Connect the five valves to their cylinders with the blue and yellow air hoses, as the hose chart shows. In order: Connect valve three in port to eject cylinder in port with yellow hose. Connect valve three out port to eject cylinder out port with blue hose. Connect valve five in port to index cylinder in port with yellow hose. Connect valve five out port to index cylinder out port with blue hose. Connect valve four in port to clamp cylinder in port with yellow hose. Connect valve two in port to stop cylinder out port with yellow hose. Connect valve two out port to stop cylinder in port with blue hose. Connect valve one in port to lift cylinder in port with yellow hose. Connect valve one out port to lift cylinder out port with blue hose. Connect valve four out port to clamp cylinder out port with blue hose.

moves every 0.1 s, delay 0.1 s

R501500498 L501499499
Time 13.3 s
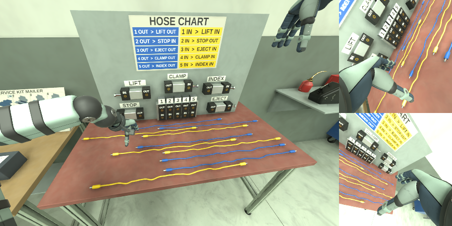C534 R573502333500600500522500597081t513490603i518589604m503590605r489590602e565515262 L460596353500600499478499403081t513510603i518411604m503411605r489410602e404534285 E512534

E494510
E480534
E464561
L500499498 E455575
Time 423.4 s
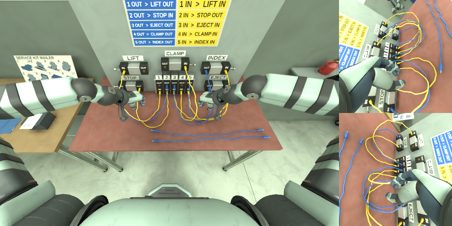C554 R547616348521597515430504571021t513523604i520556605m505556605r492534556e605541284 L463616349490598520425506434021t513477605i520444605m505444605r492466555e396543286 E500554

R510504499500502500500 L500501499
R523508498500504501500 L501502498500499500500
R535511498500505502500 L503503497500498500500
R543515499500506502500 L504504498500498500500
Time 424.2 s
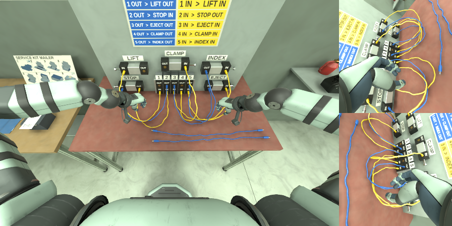C554 R577628347518598512442501582021t513523604i520556605m505556605r492534556e619553269 L464620349490598519429506430021t513477605i520444605m505444605r492466555e398544288 E500554

R547517499499507502500e512518482 L503507498499497500500
R547517499500508502500e510519484 L503508499500496500500
R548518499500509502500 L504509498500495499500
R548518499500509502500 L504510498499494498500
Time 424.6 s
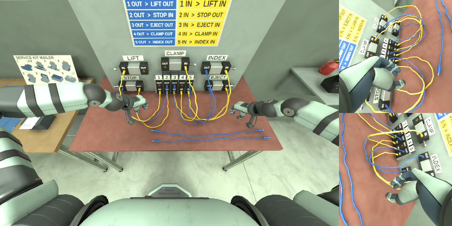C554 R596635347517598509451500587021t513523604i520556605m505556605r492534556e623559263 L466623348490598517433506426021t513477605i520444605m505444605r492466555e399545290 E500554

R548517499500510502500 L503512498499493499500
R547517499500511502500 L504514499499491499500
R547517499499512503500 L506517498498489498500
R547517499499513503500 L508522498497487498500
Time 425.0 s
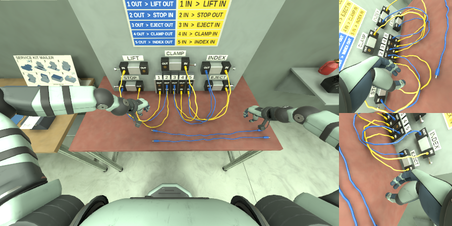C554 R620644347513599505468499595021t513523604i520556605m505556605r492534556e625564259 L469630348490599513445505417021t513477605i520444605m505444605r492466555e405547295 E500554

R546517500500512503500 L511529498497484498500
R545517499500511503500 L513536497498483497500e528521524
R542517499500510502500 L515542496498484497500e529529523
R537517499500508502500 L515545496498484497500
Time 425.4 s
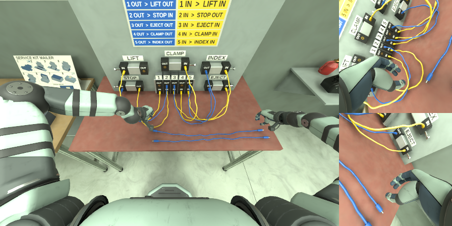C554 R640652347509600502485499599021t513523604i520556605m505556605r492534556e623567264 L474646347491599506467503406021t513477605i520444605m505444605r492466555e416556305 E500554

R527520499500506501500 L511545497498487498500
R518524499500504500500 L508541497499492499500
R508523499501503500500 L503532498500496499500
R501518498501501500500 L499521498
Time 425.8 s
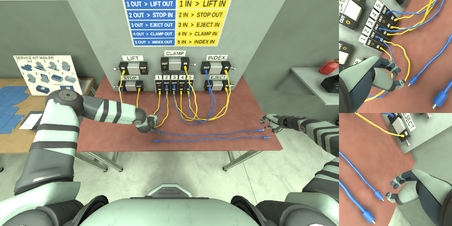C554 R649662346508600501491499600021t513523604i520556605m505556605r492534556e621573269 L478663345492600503480501402021t513477605i520444605m505444605r492466555e425566310 E500554

R498509498 L499510498
hold
hold
R500499498 L499499500
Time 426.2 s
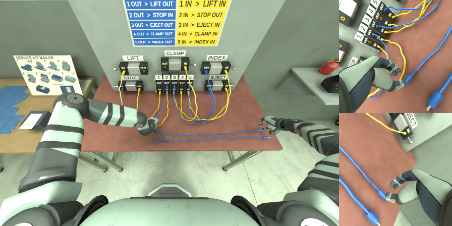C554 R650665347508600502491499600021t513523604i520556605m505556605r492534556e620577271 L478667345493600503480502402021t513477605i520444605m505444605r492466555e427570310 E500554

R500500498 L499501500
R500506497500501500500 L500507499
R500513495 L502513497499500500500
R499517495501501500500 L502517497e506514501
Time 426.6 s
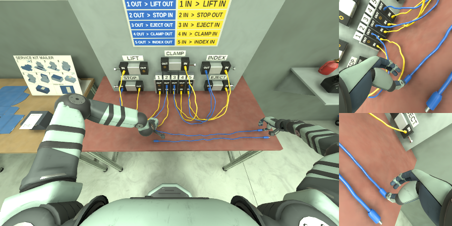C554 R650669346508600502492499600021t513523604i520556605m505556605r492534556e619579272 L479670345493600502481501402021t513477605i520444605m505444605r492466555e429572311 E500554

R499517497 L501518498e505517499
R499514498 L500515499500499500500
R499510499 L499511499
R498506498
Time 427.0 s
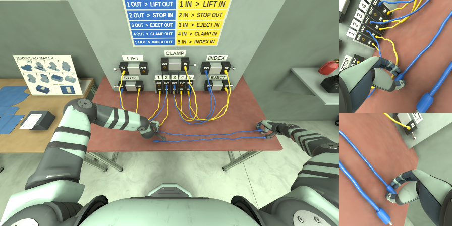C554 R651675346508600503493497600021t513522604i520556605m505556605r492534556e617585274 L480676346493600502481501402021t512478604i520444605m505444605r492466555e430577311 E500554

L498506499
hold
Rt500499501i501500500
Rt500500501i501498500m500498500 Li500501500m500502500
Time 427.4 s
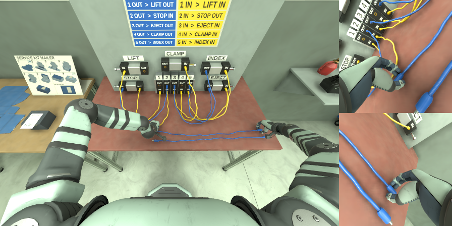C554 R651675347508600503493497600021t512523604i520556605m505556605r492534556e617586275 L480676346493600502481501402021t512477604i520444605m505444605r492466555e431577312 E500554

R499507499498500500500t500504501i500495500m500495500 L499507500498500501500t500496500i500504500m500505500
Rt500504500m500495500 L499507500497500501500m500505500
Rt500506500i500495500m500494500 L498508499497501501500i500504500m500505500
R499508499t500507500i500495500m500494500 Lt501495500i500504500m500505500
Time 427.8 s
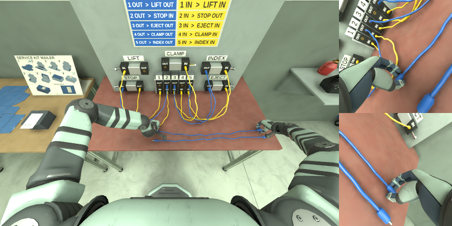C554 R651675347508600502494499600016t512523605i520552605m505551606r492534556e617586276 L481676347493600500482499402015t512476605i520447605m505449605r492466555e432577312 E500554

Ri500495500m500494500 Lt501495500m500505500
Ri500494500m500498499 Lt501500500i500504501m500501500
Ri500497500m500498499 Li500505500m500500499
Rt501512497i499497499m500496498r500500499 L499508496i500506500
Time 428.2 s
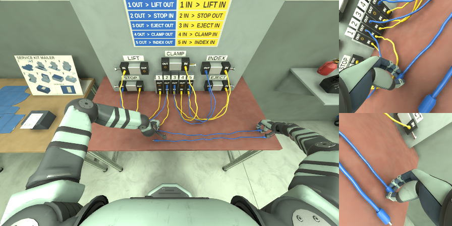C554 R651674347508600502494499600011t512523606i520547606m505547606r492534556e617586277 L481676348493600500481499402013t513475605i520449606m506451606r492466555e431577313 E500554

R499505498t502519494i498495497m500493497r500500497 L499505495i500507499
R499500498500499499500t502523492i498493496m499492496 L499500494498500502500i499508500
R498494499501499496500r500500498 L500494495499500505500t500495499i499504499m500502500
R497488499501500494500i499492497m499490496r500500498 L501488497501500506500t501488497i498504498m499504498r500500499
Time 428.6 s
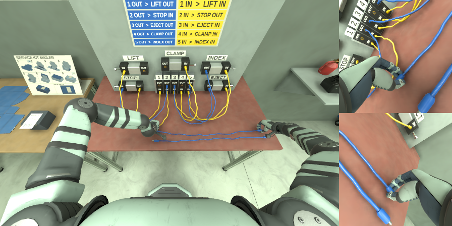C554 R650674346509600501493500600009t512526605i520547605m505547606r492534553e617584275 L480675346491600499482497402012t513476605i521453606m506451605r492466555e431576311 E500554

R497488497501500496500r500500498 L501489497501500504500t502482495i498505497m499506497r500500497
Rt502519494m500490495r500500498 Lt502487496m500504498
Lr500500498
Rr500500498 L499500500r500500498
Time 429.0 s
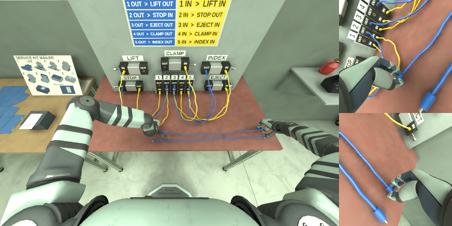C554 R650671345514599502493499600009t512526605i520547605m506547606r492534551e619579272 L480672345486599500481497402009t513473604i520452606m505452605r492466553e433574312 E500554

R499499500 Lt501489497r500500498
hold
R498498499t502520493m498490495r500501498 L499500499r500500498
R497498499 L499501499
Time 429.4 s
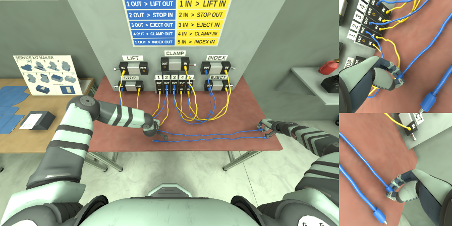C554 R650671345513599502493499600009t512526605i520547605m507547606r492534549e619579272 L480672345486599500481497402009t513474604i520452606m506452605r492466550e433574311 E500554

hold
Lr500499498
Rr499501499
hold
R500501499500500501500
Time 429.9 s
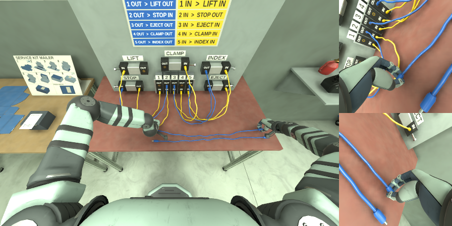C554 R649671345513599502493499600009t512526605i520547605m506547606r491536547e619579272 L480673345486599500481497402009t512474604i520452606m506452605r492465548e433574312 E500554

R501505499500500504500 Li499506498r500499499
R500508498500500505500
R499508498500500503500
R499505499
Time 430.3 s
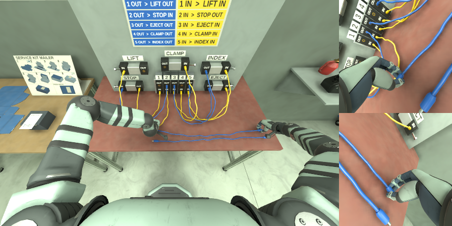C554 R650674346508600502493499600009t512526605i520547605m506547606r491536547e617583274 L480673345486599500481497402009t513474604i520452606m506452605r492464547e433574312 E500554

R499503498
L499500500
hold
hold
R499498499t501510498i499496499m499494498
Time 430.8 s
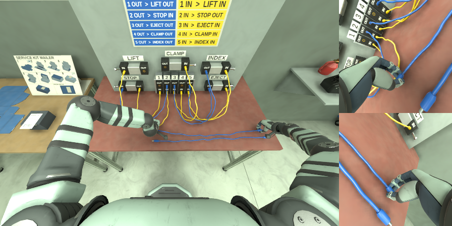C554 R650674346508600502493499600009t512526605i520547605m506547606r491536547e617584275 L480673345486599500481497402009t513473604i520452606m506452605r492464547e434574312 E500554

R498494499t499500500i500499500m500499500
R498489499t500499500i500501500m500501500
R498486499
R498486498t500500499i500502500m500501500
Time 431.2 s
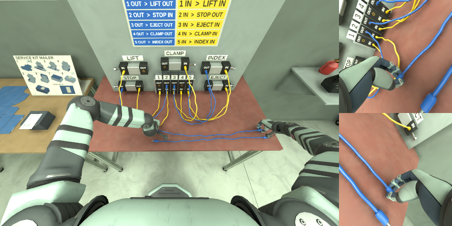C554 R649672345508600501493499600012t512523606i521548606m505548606r491536547e617581273 L480673345486599500481497402009t513473604i520452606m506452605r492464547e433574311 E500554

R498486499m500501500
R499487499t500496499i500505499m500505499
R498489499i500507500m500508499r500499504
Rt501499500r501498505
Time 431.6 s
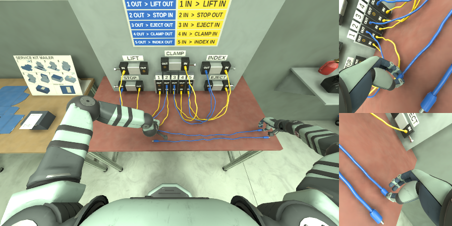C554 R650667346508600502493499600015t512523605i521550605m505550606r491536547e619577272 L480673345486599500481497402009t513473604i520452606m506452605r492464547e433574312 E500554

Rr501498506
Ri499501500m500501500r500499505
R499498499t500501500
R499499499t500501500r500500502
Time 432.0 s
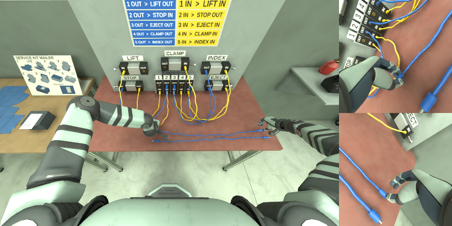C554 R649666346508600502493499600022t513521605i520556605m506556605r492534553e620576271 L480673345486599500481497402009t513473604i520452606m506452605r492464547e433574312 E500554

R500506497500499500500
R501513496500497500500
R501516497
R500517498
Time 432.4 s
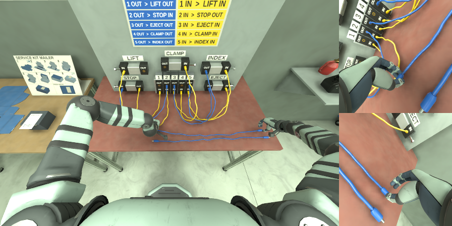C554 R650670345508600501490499600022t513522605i520556605m506556605r492534555e618581273 L480673345486599500481497402009t513473604i520452606m506452605r492464547e433574312 E500554

R499515498500499500500
R498511498
R498507497
R498507497500500500500t500501500
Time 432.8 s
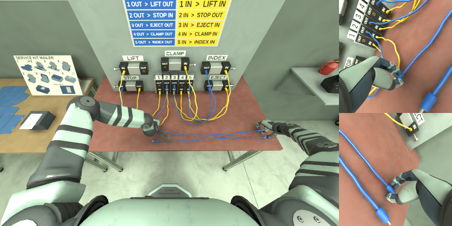C554 R651674346508600502489499599022t513522605i519556605m506556605r492534555e617585275 L480673345486599500481497402009t513473604i520452606m506452605r492464547e434574312 E500554

R499507498
Ri501501500
hold
Rt500502500i501499500m500498500
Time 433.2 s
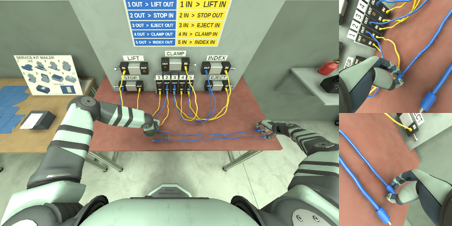C554 R651675346508600502490499599022t512522604i520556605m506556605r492534555e617586276 L480673346486599500481497402009t513473604i520452606m506452605r492464547e434575313 E500554

R499507498498500500500t500505500i500496500m500495500
R499507498497500500500
Rt500506500i500496500m500495500
R499508496t501507499i500496500m500495500
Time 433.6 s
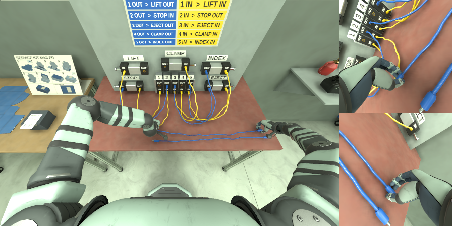C554 R651674346508600500490501599017t512523605i520553605m506552605r492534555e616586276 L480673346486599500481497402009t513473604i520452606m506452605r492464547e434575312 E500554

Rt501507499i500496500m500495500
Rt501507499i500495500m500495500
Rt500501499i500495500m500499499
Rt500501500i500495500
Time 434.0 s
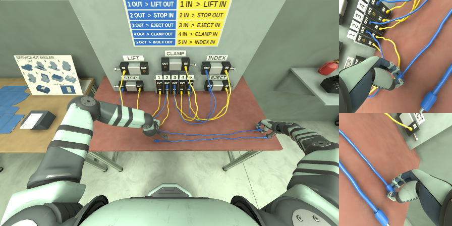C554 R651674347508600501490500599011t512526605i520551606m506549606r492534555e616586276 L480673346486599500481497402009t513473604i520452606m506452605r492464547e434575312 E500554

R499504494i500494500
R498500493497500499500t501506499i499498499m499496499
R498494494498500496500t501513496i499496498m499493498r500500498
R497488496500500493500t502518494i498494497m499491497e509482492
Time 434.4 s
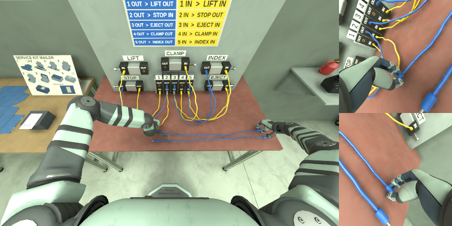C554 R650674345510600499490502599010t512526605i520549606m505548606r492534555e617582275 L480673345486599500481497402009t513473604i520452606m506452605r492464547e433574312 E500554

R496488498t502518494i498493497m500492496r500500497e506488494
Li499505499m499505498r500499500
Rt501516494r500500498
Rm499492496r500500498
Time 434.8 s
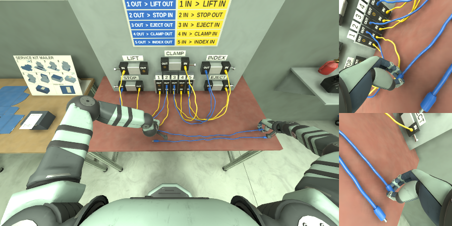C554 R650671345514599500490502599009t513527605i519549605m506548606r492534552e619579273 L480672345486599500481497402009t513473604i520452606m505451605r492464547e433574312 E500554

hold
R499497499500499499500t502519493i499491497m499490495r500500498 L500498499500500501500t502486495i499507497m500506497
R496489498500500495500t502522492i499490496m499489495r500500498 L502491498501500504500t502484495i499508497m500507497
R493481498501500491500t502522491 L505482498502500508500
